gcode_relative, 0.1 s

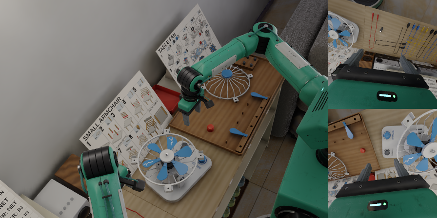R 544 -152 251, 0 0 -100, 13 99 0, 69. L 537 335 428, 0 0 -100, 0 100 0, 110. Base. Camera 140 598 1322, 37 -53 -76, -87 -47 -10

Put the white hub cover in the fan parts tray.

T1 G91 G1 X3.2 Y21.1 Z0.9 A-0.1 B0.1 C-1.3 S73.7
T2 G91 G1 X-0.1 Y0.5 Z-0.1
